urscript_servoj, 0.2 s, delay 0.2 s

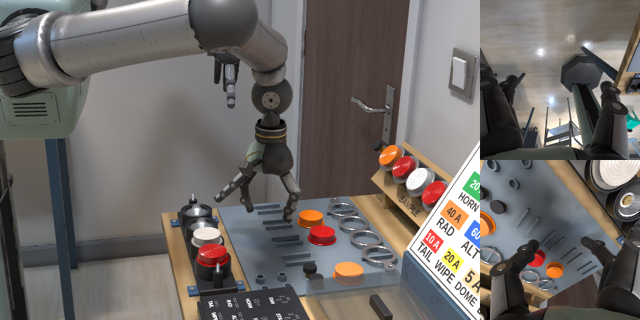R joints 109 31 -118 111 -67 9 24, 485 -148 88, -1 0 -100, -81 59 1, 65, tips 0 -42 145, 23 101 131, 0 40 147, -23 103 129. L joints 136 55 -133 121 -75 20 -121, 448 318 193, 0 0 -100, 0 -100 0, 126, tips 0 76 145, 23 -100 131, 0 -74 147, -23 -100 131. Torso joints 757. Base. Camera 305 -1280 646, 10 92 -37, 99 -11 1
servoj([1.9002, 0.5356, -2.0669, 1.9390, -1.1707, 0.1534, 0.4200]) # right
rq_move(123) # right
set_thumb([0.000, -0.042, 0.145]) # right
set_index([0.023, 0.101, 0.131]) # right
set_middle([0.000, 0.040, 0.147]) # right
set_ring([-0.023, 0.103, 0.129]) # right
servoj([2.3820, 0.9646, -2.3164, 2.1158, -1.3144, 0.3431, -2.1132]) # left
rq_move(0) # left
set_thumb([0.000, 0.076, 0.145]) # left
set_index([0.023, -0.100, 0.131]) # left
set_middle([0.000, -0.074, 0.147]) # left
set_ring([-0.023, -0.100, 0.131]) # left
set_torso([0.757])
set_base([0.000, 0.000, 0.0000])

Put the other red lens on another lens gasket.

servoj([1.8496, 0.3458, -2.0922, 1.5285, -1.1578, 0.2733, 0.2632]) # right
rq_move(121) # right
set_thumb([0.000, -0.043, 0.145]) # right
set_index([0.023, 0.103, 0.129]) # right
set_middle([0.000, 0.041, 0.147]) # right
set_ring([-0.023, 0.102, 0.130]) # right
servoj([2.3816, 0.9665, -2.3169, 2.1174, -1.3136, 0.3417, -2.1129]) # left
set_index([0.023, -0.103, 0.128]) # left
set_ring([-0.023, -0.103, 0.128]) # left
set_base([0.000, 0.000, 0.0001])
